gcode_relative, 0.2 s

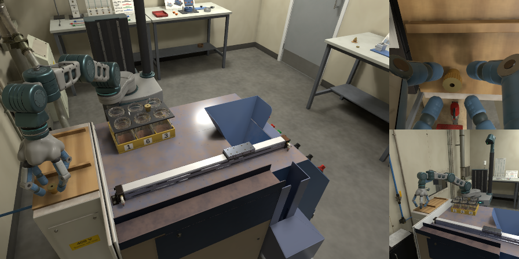R 715 -317 119, 17 -8 -98, 72 69 7, 46, tips 0 -32 157, 34 0 157, 0 33 158, -34 0 157. Base. Camera 1316 -132 696, -72 32 -62, 40 92 1

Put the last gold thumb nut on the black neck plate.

G91 G1 X1.2 Y-0.4 Z-9.3 A0.0 B0.0 C0.0 S42.2
M100 (index) -1.0 0.0 0.0
M100 (ring) 1.0 0.0 0.0
